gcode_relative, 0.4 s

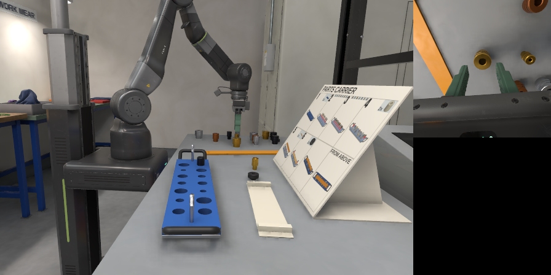R 448 183 80, 0 -1 -100, 0 100 -1, 45. Base. Camera 380 -954 264, -5 98 -20, 100 6 2

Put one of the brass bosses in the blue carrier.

G91 G1 X0.8 Y2.2 Z-9.5
